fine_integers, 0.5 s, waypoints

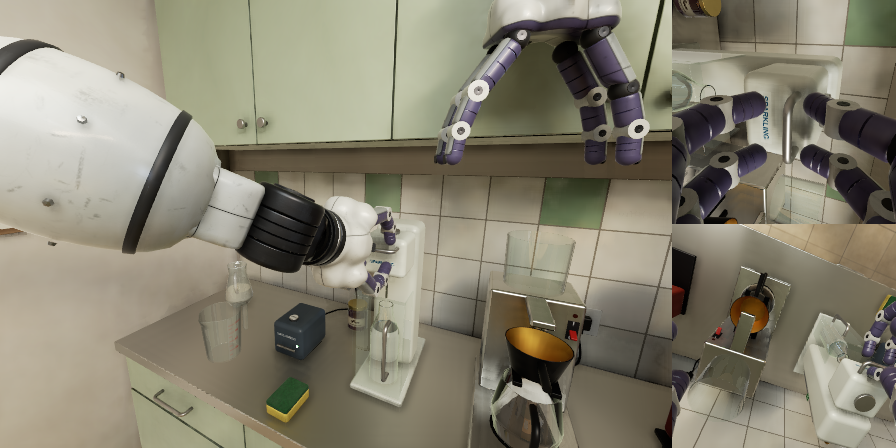R 575 -353 608, 0 0 -100, 23 97 0, 202, tips 29 -117 235, 29 116 235, -29 116 235, -29 -116 235. L 753 -165 398, 76 -54 -35, 29 -21 93, 35, tips 29 30 234, 29 -30 234, -29 -30 234, -29 30 234. Camera 163 -11 594, 97 -11 -22, -12 -99 0
57530,-35279,60832,3564,31198,4,20170,2948,-11660,23465,2948,11636,23472,-2948,11636,23472,-2948,-11637,23472,75301,-16527,39820,17644,9139,6333,3516,2948,3040,23436,2948,-3036,23432,-2948,-3033,23432,-2948,3020,23433

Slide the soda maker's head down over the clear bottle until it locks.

57514,-35321,60837,3568,31199,10,20170,2948,-11659,23465,2948,11635,23473,-2948,11635,23473,-2948,-11635,23473,75299,-16554,39826,17639,9140,6335,2025,2948,2187,23434,2948,-2312,23434,-2948,-2309,23434,-2948,2246,23435
